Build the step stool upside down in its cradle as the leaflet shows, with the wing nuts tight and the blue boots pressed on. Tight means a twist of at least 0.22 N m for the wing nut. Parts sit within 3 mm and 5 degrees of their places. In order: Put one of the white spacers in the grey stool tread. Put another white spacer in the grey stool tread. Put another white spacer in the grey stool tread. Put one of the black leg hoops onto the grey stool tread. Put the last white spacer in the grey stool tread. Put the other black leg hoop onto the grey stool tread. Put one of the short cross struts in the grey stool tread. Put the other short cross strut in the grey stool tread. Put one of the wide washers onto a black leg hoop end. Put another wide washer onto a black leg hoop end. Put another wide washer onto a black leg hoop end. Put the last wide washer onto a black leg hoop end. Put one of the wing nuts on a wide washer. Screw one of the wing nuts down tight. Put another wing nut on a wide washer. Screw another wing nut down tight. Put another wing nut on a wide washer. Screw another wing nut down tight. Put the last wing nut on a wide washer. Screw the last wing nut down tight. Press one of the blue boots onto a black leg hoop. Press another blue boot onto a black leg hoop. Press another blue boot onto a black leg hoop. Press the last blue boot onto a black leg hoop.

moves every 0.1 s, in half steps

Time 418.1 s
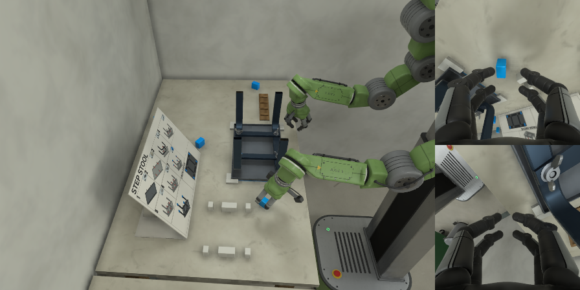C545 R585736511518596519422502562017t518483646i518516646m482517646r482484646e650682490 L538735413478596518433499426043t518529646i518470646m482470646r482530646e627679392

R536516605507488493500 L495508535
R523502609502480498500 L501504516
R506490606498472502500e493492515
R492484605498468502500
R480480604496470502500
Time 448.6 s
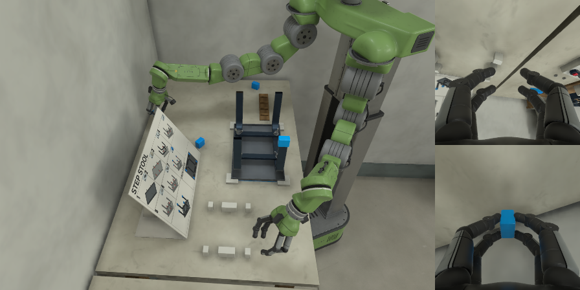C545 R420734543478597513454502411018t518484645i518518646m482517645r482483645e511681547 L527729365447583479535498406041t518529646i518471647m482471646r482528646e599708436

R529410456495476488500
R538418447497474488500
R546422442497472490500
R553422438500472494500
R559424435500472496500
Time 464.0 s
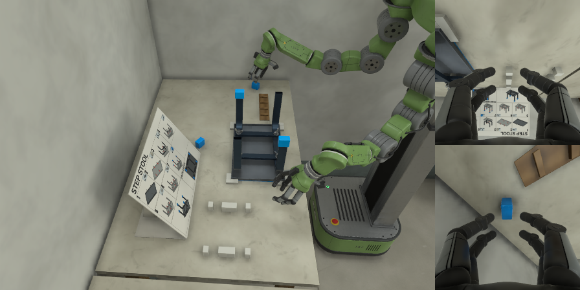C545 R546736612478596519442503419043t518470646i518529647m482530646r482470647e632699578 L546729413444583504491498400041t518529646i518471647m482471646r482528646e642708446

R504516498
R506534498500500502500e510514495
R506540500e512514495
R504538502
R502536504
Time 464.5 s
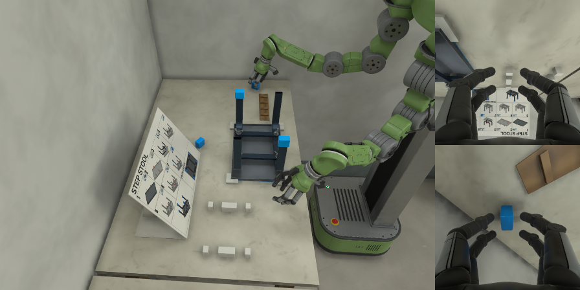C545 R547745611478596519442503419043t518470646i518529647m482530646r482470647e634701578 L547729413444582504491498400041t518529646i518471647m482471646r482528646e642708446

R500532504
R500520502
R500510500
hold
hold
hold
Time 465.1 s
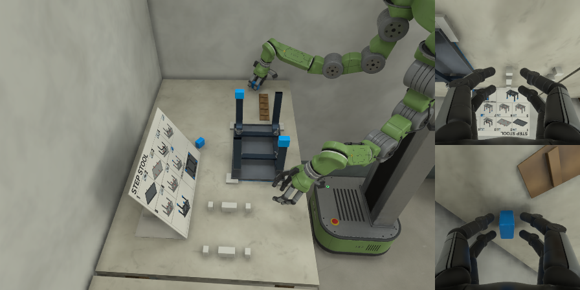C545 R546749612478596519442503419043t518470646i518529647m482530646r482470647e634703577 L547729413444582504491498400041t518529646i518471647m482471646r482528646e642708446

Rt500505500i500494500m500495500r500505500
Rt500511500i500489500m500489500r500511500
Rt500512500i500488500m500488500r500512500
Rt500510500i500489500m500489500r500511500
Rt500507498i500489497m500490497r500510497
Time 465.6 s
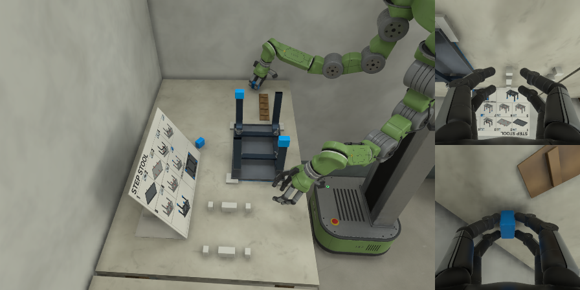C545 R546749612478596519442503419021t518482647i518519648m482519647r482481647e634703577 L547729413444583504491498400041t518529646i518471647m482471646r482528646e642708446

Rt500516493i500476489m500477490r500523490
Rt500525487i500463479m500465480r500535480
Rt500526486i500463478m500464479r500536479
hold
Ri500463478
hold
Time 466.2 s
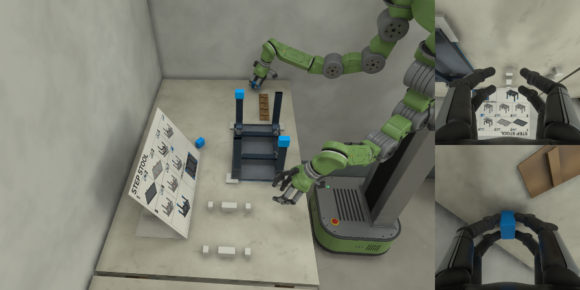C545 R546749612478596519442503419018t518484646i518517646m482517646r482483646e634703577 L547729413444583504491498400041t518529646i518471647m482471646r482528646e642708446

hold
R506476500
R508452495
R508430475500496500500
R508424451500490500500
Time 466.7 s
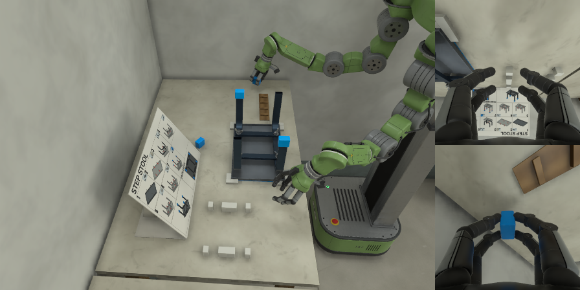C545 R547738608477595519444503417018t518484646i518517646m482517646r482483646e634701577 L546729413444583504491498400041t518529646i518471647m482471646r482528646e642708446

R511426433500486500500
R516434421500486500500
R517438414500486498500
R517440412500484498500
R515438413500484498500
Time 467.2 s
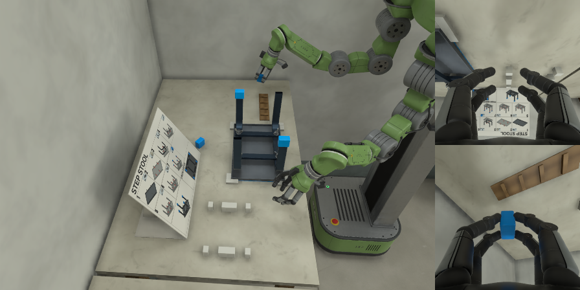C545 R551721587474595516455503411018t518484646i518517646m482517646r482483646e637696569 L547729413444583504491498400041t518529646i518471647m482471646r482528646e642708446

R513436413500484500500
R513436413500482500500
R517440410498482498500e504458470 Le498502500
R517444412498484498500
R515444415500484500500
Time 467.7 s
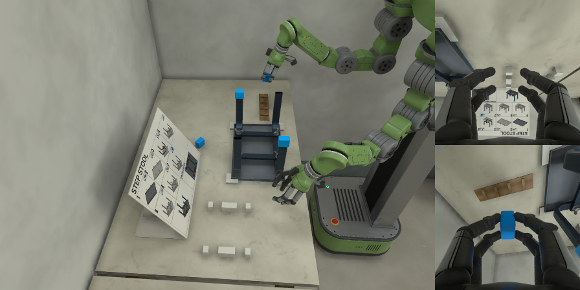C545 R553706565472595512468503405018t518484646i518517646m482517646r482483646e638687561 L546729413444582504491498400041t518529646i518471647m482471646r482528646e642708446

R515446413500482500500
R517446410498482500500
R519452412498484500500
R519456412500484500500
R519462412500484498500
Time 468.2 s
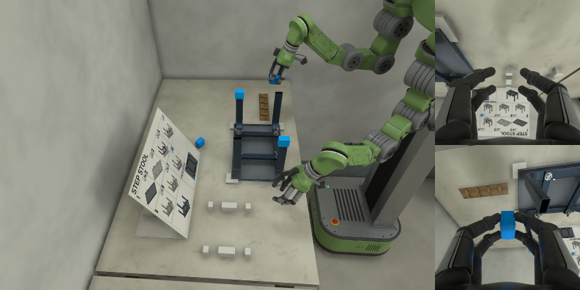C545 R558692539470595508484503401018t518484646i518517646m482517646r482483646e638678553 L547729413444583504491498400041t518529646i518471647m482471646r482528646e642708446

R521472414498486498500
R520484428498490500500
R518492446498492500500
R512498471
R505498490
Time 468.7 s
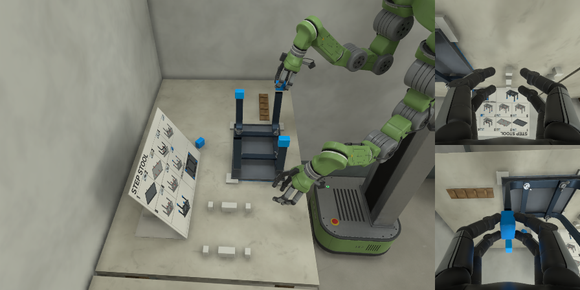C545 R561689524470595505491503400018t518484646i518517646m482517646r482483646e639674546 L547729412444583504491499400041t518529646i518471647m482471646r482528646e642708446

hold
hold
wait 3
R504500504
hold
hold
